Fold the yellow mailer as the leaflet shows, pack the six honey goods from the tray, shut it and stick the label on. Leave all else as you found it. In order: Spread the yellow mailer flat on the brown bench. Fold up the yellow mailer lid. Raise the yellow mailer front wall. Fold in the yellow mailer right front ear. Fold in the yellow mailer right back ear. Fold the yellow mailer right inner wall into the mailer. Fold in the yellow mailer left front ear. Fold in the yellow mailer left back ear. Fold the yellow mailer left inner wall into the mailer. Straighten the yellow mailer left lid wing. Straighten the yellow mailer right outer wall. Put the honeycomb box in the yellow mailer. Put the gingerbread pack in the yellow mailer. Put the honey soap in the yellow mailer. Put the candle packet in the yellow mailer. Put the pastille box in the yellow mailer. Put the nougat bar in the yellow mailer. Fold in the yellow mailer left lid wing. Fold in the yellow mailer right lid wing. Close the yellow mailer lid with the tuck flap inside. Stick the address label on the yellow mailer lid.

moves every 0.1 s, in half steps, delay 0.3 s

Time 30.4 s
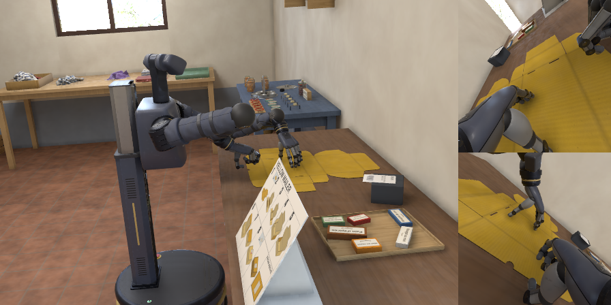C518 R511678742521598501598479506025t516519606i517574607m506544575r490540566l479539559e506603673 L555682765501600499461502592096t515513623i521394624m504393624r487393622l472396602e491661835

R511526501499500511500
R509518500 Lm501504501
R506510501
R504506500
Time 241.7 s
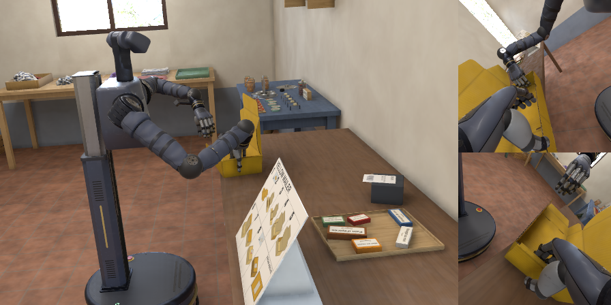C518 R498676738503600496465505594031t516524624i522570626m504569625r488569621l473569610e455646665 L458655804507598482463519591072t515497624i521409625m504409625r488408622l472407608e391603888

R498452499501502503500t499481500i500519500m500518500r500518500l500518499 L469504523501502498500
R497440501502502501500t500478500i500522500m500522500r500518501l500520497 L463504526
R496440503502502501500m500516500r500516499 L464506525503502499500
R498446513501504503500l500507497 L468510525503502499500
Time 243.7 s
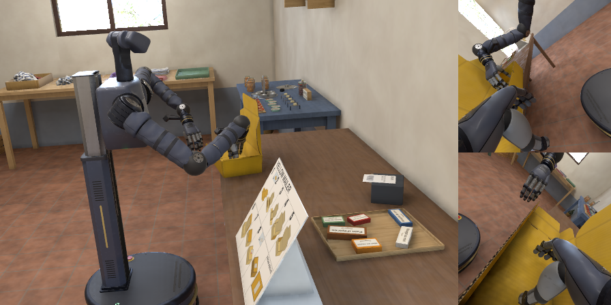C518 R495679760500600499475501597083t515498624i521595626m504596626r487597621l472597606e457649679 L442679818510598485467517593072t515497624i521409625m504409625r488408622l472407608e380591888

R498514499
R498514499
hold
hold
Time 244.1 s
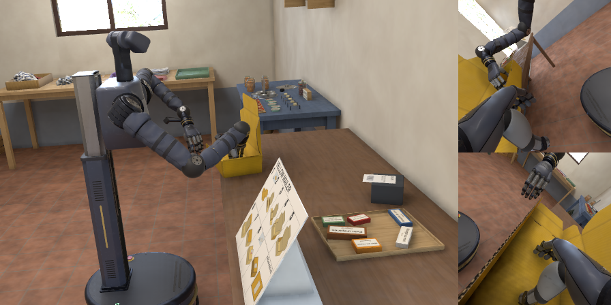C518 R495681761500600501475499597083t515498624i521595626m504595625r487597621l472597606e456650679 L442679817510598486467517593072t515497624i521409625m504409625r488408622l472407608e380592888

Rm500502501 L513500504
L527498509
L531498513502500501500
L530498517
Rm500503501 L528496516504500502500
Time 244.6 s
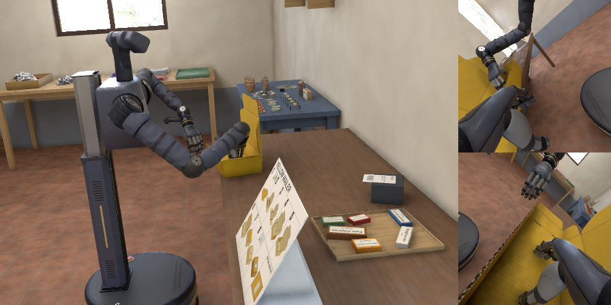C518 R495681761500600501475499597083t515497624i521595626m504595625r487597621l472597606e456650679 L444679818510598486467517593072t515497624i521409625m504409625r488408622l472407608e381593888

L531496515506500501500
Rt501501500 L531498510
Rm500503502 L531498504504498502500
L533498501
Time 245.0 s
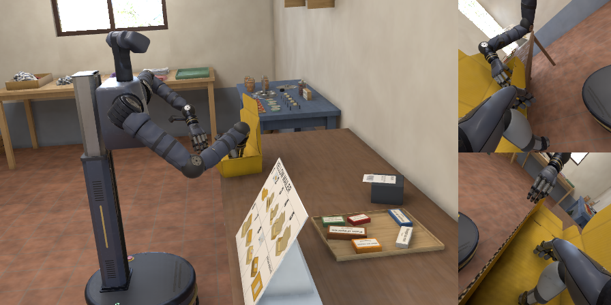C518 R495681761500600501475499597083t515497624i521595626m504595625r487597621l472597606e456650679 L450678821509599488467515593072t515497624i521409625m504409625r488408622l473407608e383596888

Rm499504502 L535496497504500502500
L533496496504500502500l499500500
L532498493503500504500
L530498488502500505500
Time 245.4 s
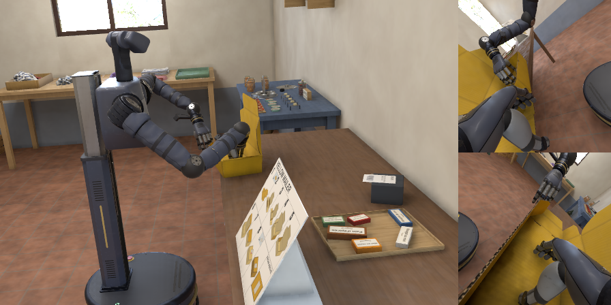C518 R495681761500600501475499597082t515498624i521595626m504595625r487597621l472597606e456650678 L456678822508599490466512593072t515497624i521409625m504409625r488408622l473407608e387601888

L528498483499500506500l499500500
Rm500505501 L527498480499502506500
Rt499500500 L527498480500504504500l499500500
Rm500505500 L527500480501504503500l500499500
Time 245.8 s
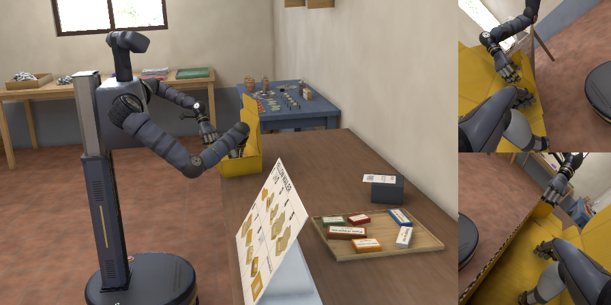C518 R495681761500600502475498597082t515498624i521595626m504595626r487597621l472597606e456650678 L463677820505600492466509594072t515497624i521409625m504409625r488408622l473408608e393608888

L527500480499506502500
Rm500506500 L527500480500508500500
L526500479500508500500e534518490
Rt500499500 L526498479500508500500
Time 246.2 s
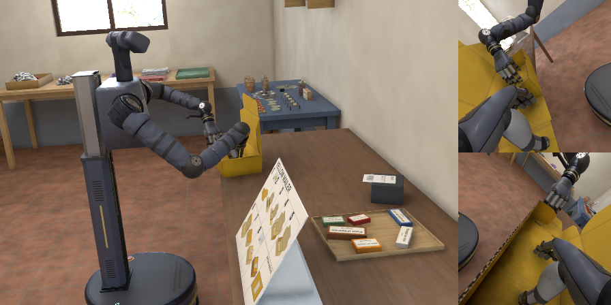C518 R495681761500600501475499597082t515498624i521595626m504595625r487597621l472597606e456650678 L469677815502600492469509595072t515497624i521409625m504410626r488409622l472407608e399614886

L526496479500510500500
L523496476499510502500m499499499
Rm500506501 L521498475500510504500
L518498473500510504500
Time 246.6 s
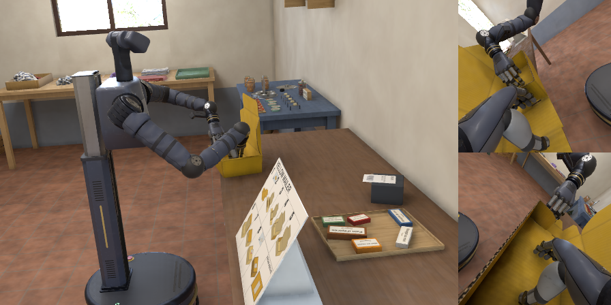C518 R495681761500600501475499597082t515498624i521595626m504596625r487597621l472597606e456650678 L473676811502600491475509596072t515497624i521409625m504410626r488409622l472407608e407618883

Rt499499500 L514498471499510506500
L508500470499510506500
L501500471499510506500m501500500
L492500471499512506500
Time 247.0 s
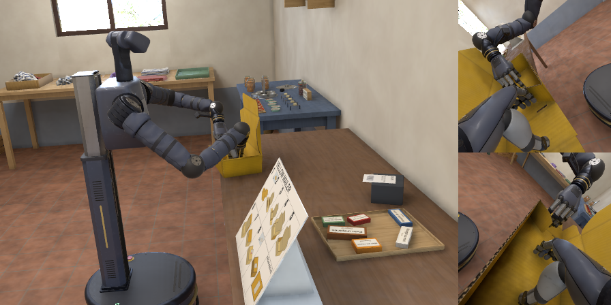C518 R495681761500600501475499597083t515498624i521595626m504596625r487597621l472597606e456650678 L477676805498600491482508598072t515497624i521410625m503409625r488409622l472407608e415623879

L488500474499512506500i499499501m500500501
L492502485
hold
Rt500501500m499506501
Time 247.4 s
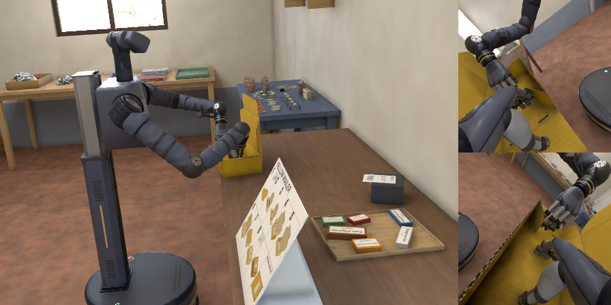C518 R495681761500600501475499597083t515497624i521595626m504596625r487597621l472597606e456650678 L476675799493599491490508599072t515497624i521410625m504409625r488409622l472407608e420626876

Li501499500
L502500501
Li501500499
L505500513499496497500
L512500535501486494500
L507502550503480490500
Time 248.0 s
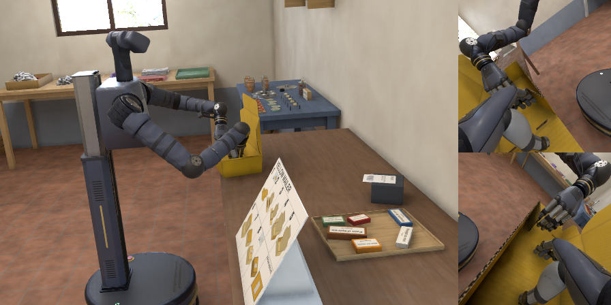C518 R495681760500600501475499597083t515497624i521595626m504596625r487597621l472597606e456650678 L475675798492599491491508599073t515497624i521409626m504409626r488409622l472407608e420626876

L490506553502480487500
L475506552500482491500
L468504551500484496500
Rm500506501 L480502550501484498500
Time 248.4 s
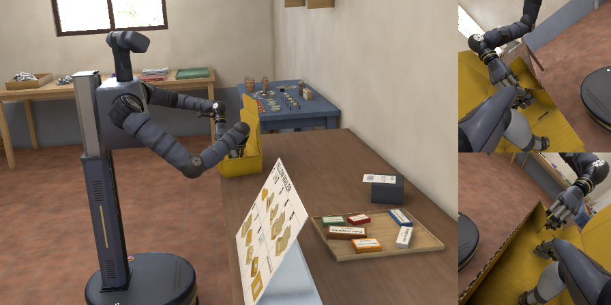C518 R495681760500600501475499597083t515498624i521595626m504596625r487597621l472597606e456650678 L477676805498600491481508598072t515497624i521409625m504409626r488409622l472407608e411622881

L499498553498486499500
L513494555494486499500
Rt501500500 L520494561492486498500
L524496561494488499500
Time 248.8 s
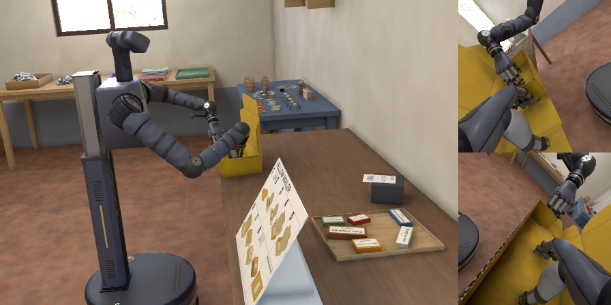C518 R495681760500600501475499597083t515498624i521595626m504596625r487597621l472597606e456650678 L472676816503600492470509595073t515497624i521409625m504409626r488409622l472407608e400614886

L526500557496490498500
L531500555496488498500
L534500554498488499500
L538500550498490499500
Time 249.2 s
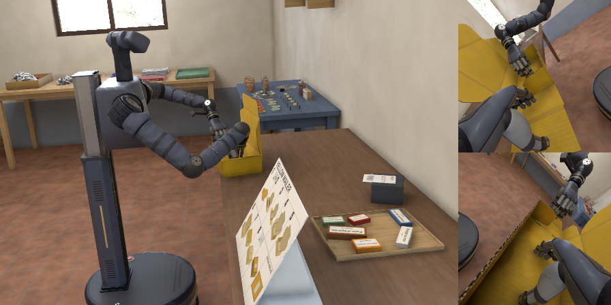C518 R495681760500600501475499597083t515497624i521595626m504596625r487597621l472597606e456650678 L476675829505599487461514591073t515497624i521409625m504409626r488409622l472407608e396611887

Rm499507501 L542500542498490499500
L547502536498490499500e522510495
Rt500501501 L553502528498490499500
L556502523500492500500
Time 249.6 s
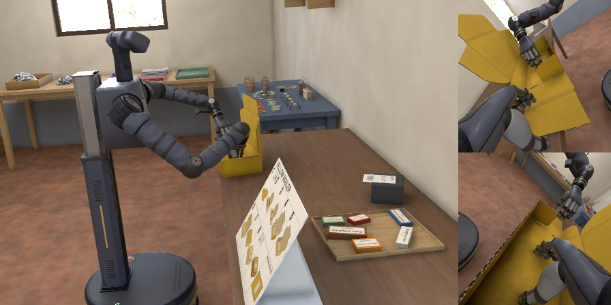C518 R495681760500600502475499597083t515497624i521595626m504596625r487597621l472597606e456650678 L483674840507599486454516587073t515497624i521409625m504409626r488409622l472407608e398613886

L558504517500494500500
Rm500504500 L557502506500496500500
Rt500509501i499496501m500499500 L550504489500496500500
Rt500519501i499491501m500495500 L540508468
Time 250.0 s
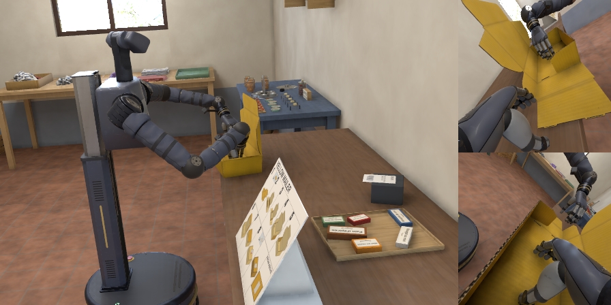C518 R495681760500600501475499597083t515498625i521595626m504596626r487597621l472597606e456650678 L494675845508599485448517584073t515497624i521409625m504409626r488409622l472407608e406617884

Rt501526500i499487501m500493500 L532510449
Rt501524500 L524508451
Rt501517499i500493500m500496500 L512506475
Rt500506500i500499500m500501500
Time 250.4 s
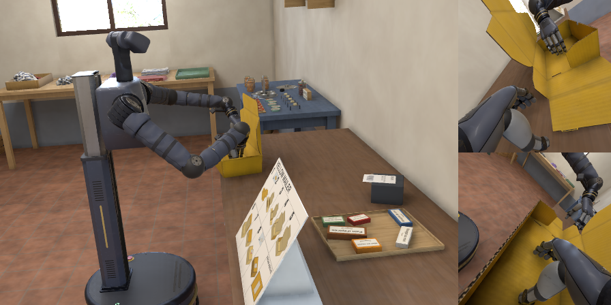C518 R495681761500600501475500597076t515502626i521591626m504595625r487597621l472597606e456650679 L504676841509598485447517583073t515497624i521409625m504409626r488409622l472407608e414622880

Rt500499500i500502500m500503500
Rt500495500i500503500m500504500
Rt500493499i501505499
Rt500492499i501506499m500503500
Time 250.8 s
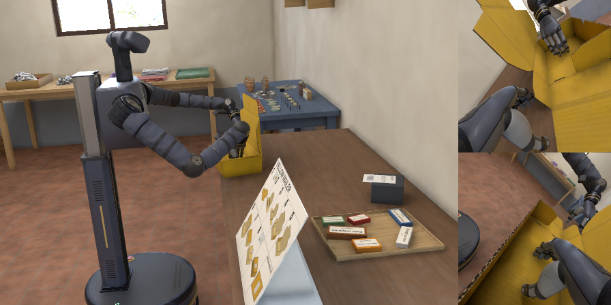C518 R495681761500600500475501597062t515512626i520588626m504590625r487597621l472597606e457650679 L506676836509599485446517583073t515497624i521409625m504409626r488409622l472407608e416623879

Rt500491499i501506499
Ri500503500
Rt500492500i500502500 L503502499
Rt500493500
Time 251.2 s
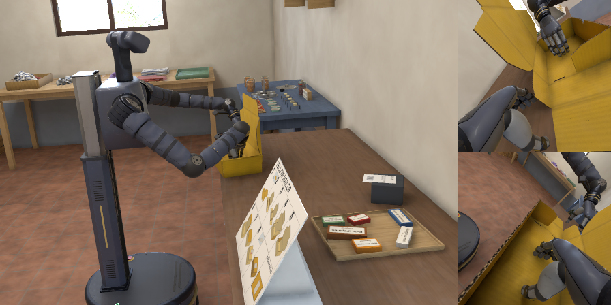C518 R495681761500600500475500597068t515509625i521592626m504592625r487597621l472597606e457650679 L506677836509598485446517583073t515497624i521409625m504409626r488409622l472407608e416623879

Rt500493500i500501500
L499500497
Rm500503501 L492500489
L484500483
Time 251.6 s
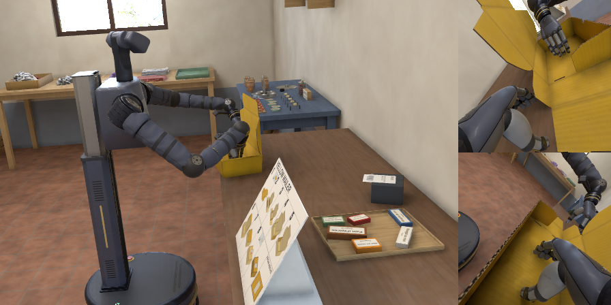C518 R495681761501600500475500597074t515504625i521594626m504593625r487597621l472597606e456650679 L507677836509598485447517583073t515497624i521409625m504409626r488409622l472407608e416623879

L476500482
Rt500496500 L471498486
L469498490
L471498491
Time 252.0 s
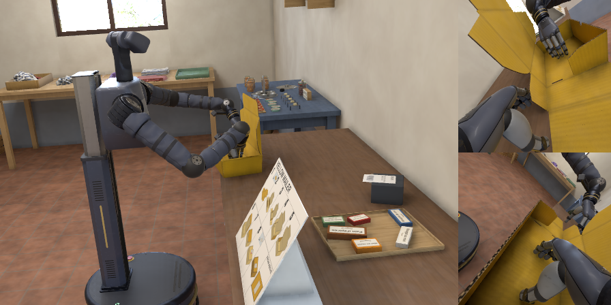C518 R495681761500600500475500597077t515503625i521595626m504593625r487597621l472597606e456650679 L502676833509599485446517583073t515497624i521409625m504409626r488409622l472407608e413622880

Rt500497499 L472500489
Rt500499499 L474500485i500501501
Rt500502499i500498500m500501500 L475500479
Rt500501500i500499500 L478498476
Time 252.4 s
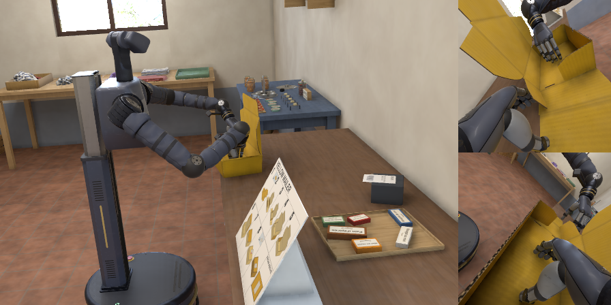C518 R495681761500600500475500597079t515501625i521595626m504593625r487597621l472597606e456650679 L497676831509599485446517583073t515497624i521409625m504409626r488409622l472407608e408619883

Rm500501501 L481498475e493486505
Rt500499500 L482500473i501500500
Ri500501500m500502501 L484500472
L485502471
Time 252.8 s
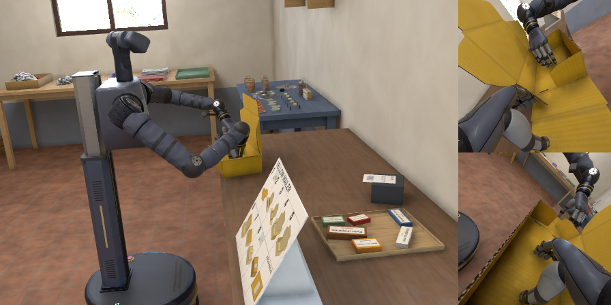C518 R495681761500600500475500597078t515501625i521594626m504594624r487597621l472597606e456650679 L491676827509599485446517583072t515497624i520410626m504409626r488409622l472407608e405617884

L488500470i501499499
L491500469
Rt500499500 L492500470
L495502469502500501500
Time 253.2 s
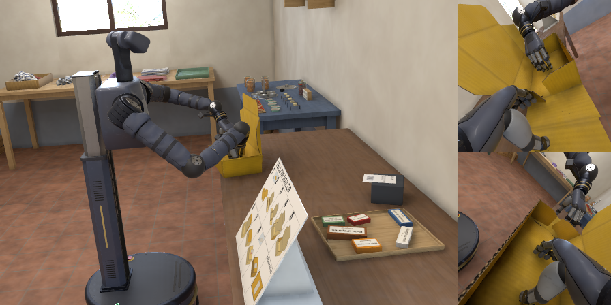C518 R495681761500600500475500597079t515500624i521595626m504594625r487597621l472597606e456650679 L488675820509599485446517583072t515497624i521410626m504409626r488409622l472407608e405616884

L496504467i500499500
L498504468
L500502469502500501500i499500500m501500499
Rt500498500 L502502468
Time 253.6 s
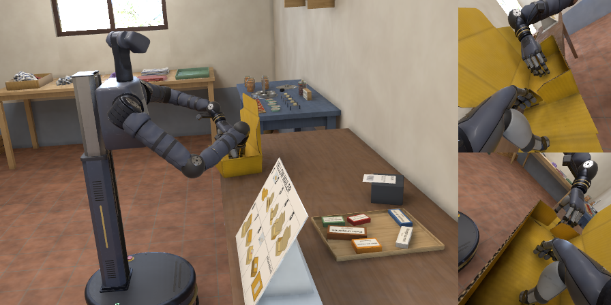C518 R495681761500600501475500597079t515500625i521595626m504594625r487597621l472597606e456650679 L486676814508599486446516583072t515497624i522409625m503409626r488409622l472407608e406618884

L503504466502502501500
L503504466502504501500
L505504467502506501500
L507504468502506501500
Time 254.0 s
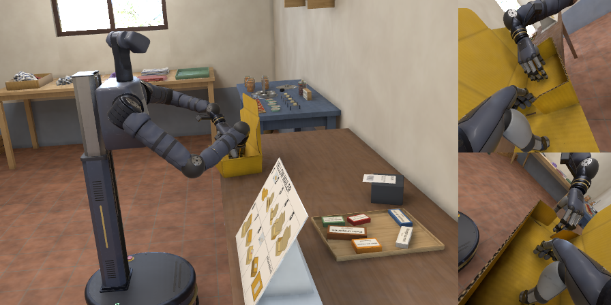C518 R495681761500600500475500597079t515500625i521595626m504594625r487597621l472597606e456650679 L486676807508599487446515583072t515497624i521409625m504410625r488409622l472407608e410620882

L513504473502508501500
L519504478502510501500
L527504482499512502500
L531504486500512500500
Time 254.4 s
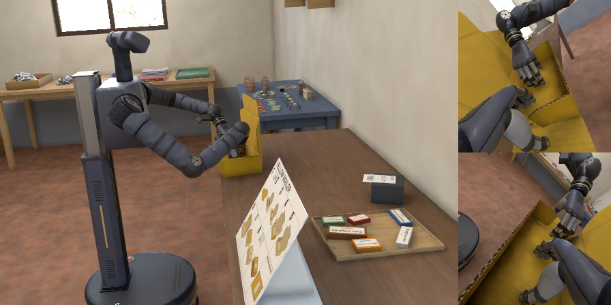C518 R495681761500600500475500597079t515500625i521595626m504594625r487597621l472597606e456650679 L488677800507599488450514586072t515497624i521409625m504410625r488409622l472408608e415623879

L521502493
L508502497500502500500
hold
hold
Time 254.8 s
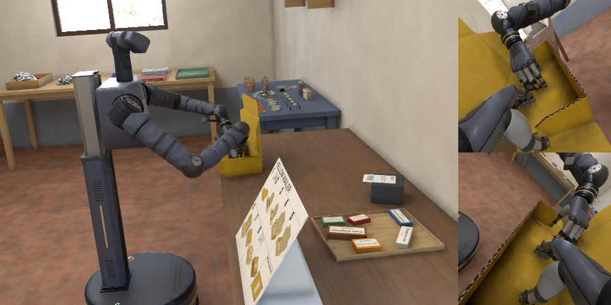C518 R495681761500600500475500597079t515500625i521595626m504594625r487597621l472597606e456650679 L493678797506599488457513589072t515497624i521409625m504410625r488409622l473408608e421626875

hold
Le495520493
Le488540488
Le488546483
Ll499499500e489546481
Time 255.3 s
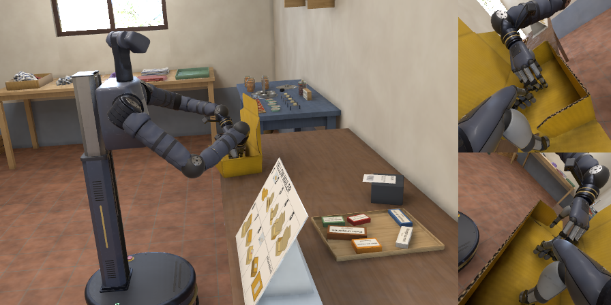C518 R495681761500600500475500597079t515500625i521595626m504594625r487597621l472597606e456650679 L493678797506599488457514589072t515497624i521409625m504410625r488409622l473407608e420628875

Le488546479
Le488548474
Le490550471
Le491550469
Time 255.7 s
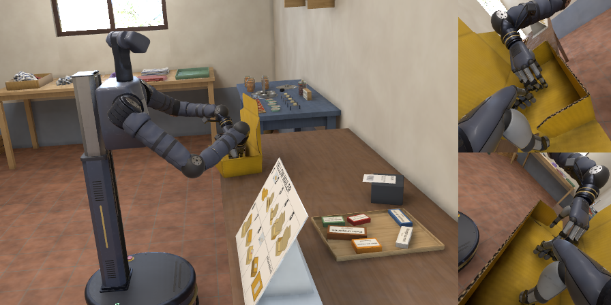C518 R495681761500600500475500597079t515500625i521595626m504594625r487597621l472597606e456650679 L492678797506599487457514589072t515497624i521409625m504410625r488409622l473407608e418638871

L496500505502496501500t500505500i500496500m500495500r500495500l499495498e484542474
L476496517502488501500t500506500i500495500e462516501
L463494531500482500500l499494497
L470494548498484499500l500496498
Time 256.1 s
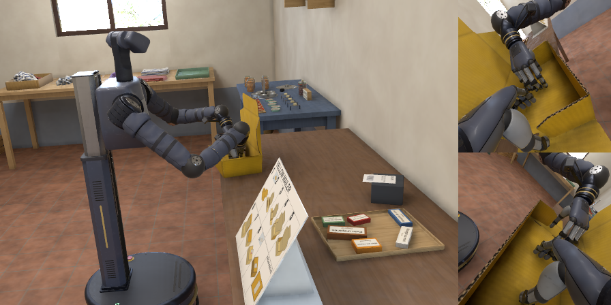C518 R495681761500600500475500597080t515500625i521595626m504594625r487597621l472597606e456650679 L492678797506599487457514589072t515497624i521409625m504409625r488409622l472407608e415648865

L487494558496490498500
L501494563496496498500l500498499
L503496562496500498500l499500500
L500494560495502497500l500501500
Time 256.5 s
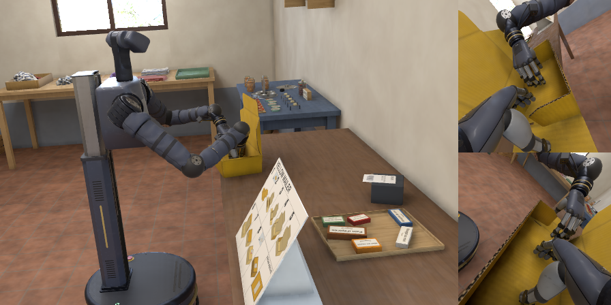C518 R495681761501600501475500597080t515500625i521595626m504594625r487597621l472597606e456650679 L486676805508599488447515584083t515503624i521404625m504405625r488404622l472403606e403644872

L491490560491502496500
L482486560487504494500
L472484558486506493500
L467484555486506491500
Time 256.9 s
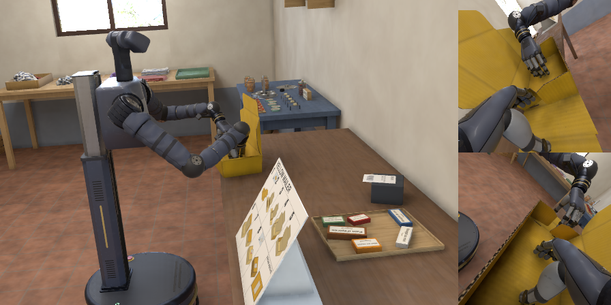C518 R495681761500600501475500597080t515500625i521595626m504594625r487597621l472597606e456650679 L486674818510598484448519583083t515503624i521404625m504405625r488404622l473405607e397639876

L462486551486506491500
L461492548484506492500
L460500545482504491500
L455508543478504490500
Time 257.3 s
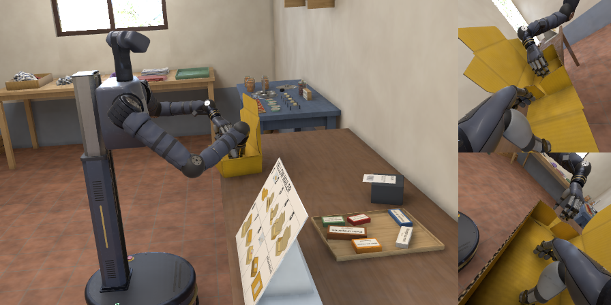C518 R495681761500600501475500597080t515500625i521595626m504594625r487597621l472597606e456650679 L479670832516595472453533582083t515503624i521404625m504405625r488404622l473406607e385634880

L450516543475504488500e449554462
L446526543472504489500e455560456
L445534540472504489500
L449538535473504487500
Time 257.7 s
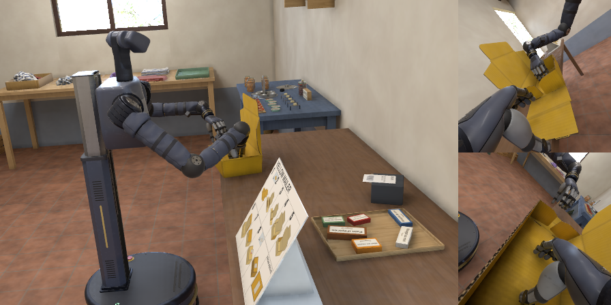C518 R495681761500600501475500597080t515500625i521595626m504594625r487597621l472597606e456650679 L470670840522588459458547578083t515503624i521404625m504405625r488404622l473406607e373640875

L457540530475504488500
L466544524474504490500
L476548513472504489500
L485558504474504490500
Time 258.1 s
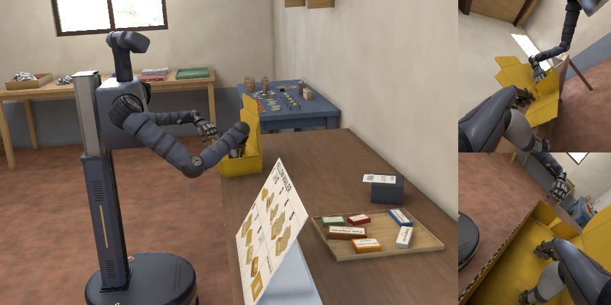C518 R495681761500600501475500597080t515500625i521595626m504594625r487597621l472597606e456650679 L459676848530575441466566567083t515503624i521404625m504405625r488404622l473406607e367649867

L491566500478504491500
L493576497480502490500
L493580492478502490500e555528478
L494576490478502491500e564522482
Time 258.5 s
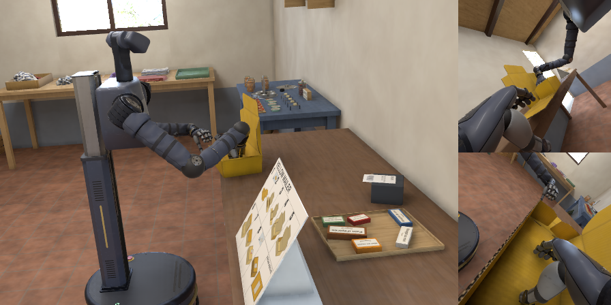C518 R495681761500600501475500597080t515500625i521595626m504594625r487597621l472597606e456650679 L454687850535559428474580553083t515503624i521404625m504405625r488404622l473406607e372658861

L497562488481502493500e564520482
L501540480487502494500e544516479
L506520470491502496500e519514480
L516510450e493516477
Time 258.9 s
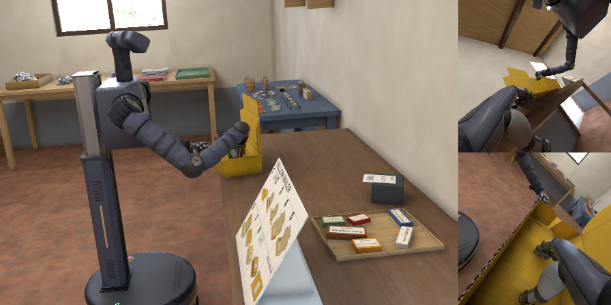C518 R495681761501600501475500597080t515500625i521595626m504594625r487597621l472597606e456650679 L452702849538543418481590539083t515503624i521404625m504405625r488404622l473406607e385664856

L523504444e483516476
L515502465e487508485
Le495502496
hold
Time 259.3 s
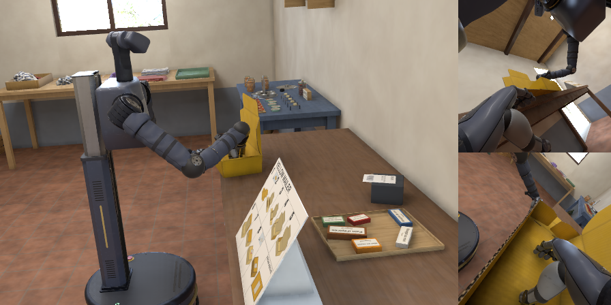C518 R495681761500600501475500597080t515500625i521595626m504594625r487597621l472597606e456650679 L455706838538538416484593534083t515503624i521404625m504405625r488404622l473406607e386667851

hold
R499514497 L502480501
R499516497 L503460499
L500454500
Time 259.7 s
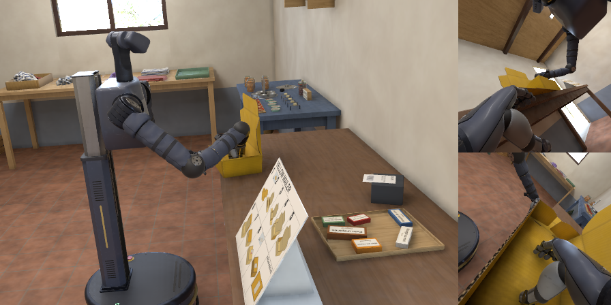C518 R495681761500600501475500597080t515500625i521595626m504594625r487597621l472597606e456650679 L456706837538538416484593534083t515503624i521404625m504405625r488404622l473406607e386667850

L502456501
L504454500m500499501
L506454496
L507456495500500500500
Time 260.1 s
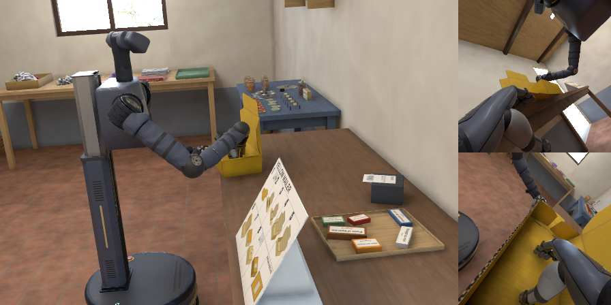C518 R495681761501600501475500597080t515499625i521595626m504594625r487597621l472597606e456650679 L456697837538538416484593534083t515503624i521404625m504405625r488404622l473406607e379666852

L508456493502500501500e481486511
L508456488502502501500m499498500e481486511
L508458484e485490508
L511458483502502501500
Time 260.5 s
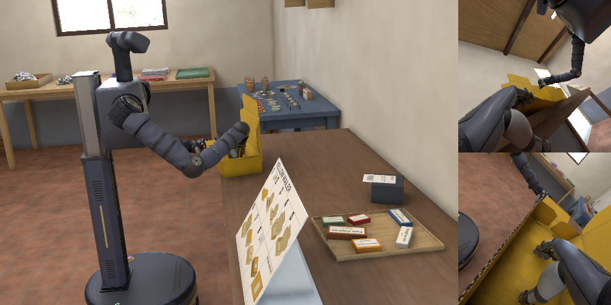C518 R495681761501600501475500597080t515499625i521595626m504594625r487597621l472597606e456650679 L457687836538539416484592535083t515503624i521404625m504405626r488404622l473406607e374664853

L514458485502504501500
L517460484502504501500
L519462480504504502500
L519464478m500498499
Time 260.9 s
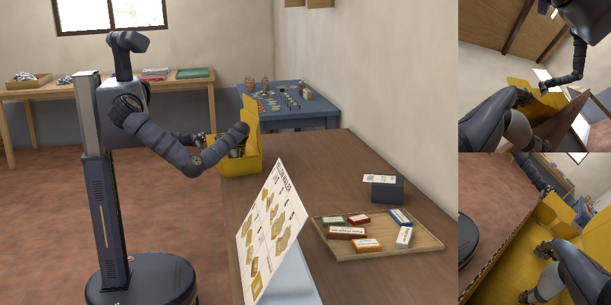C518 R495681761501600501475500597080t515499625i521595626m504594625r487597621l472597606e456650679 L459677832535541416484591537083t515503624i521404625m504405626r488404622l473406607e372662855

L522466477504502502500
L525470476504504502500
L527472476504504502500i500499500
L530474475505502503500m500501500
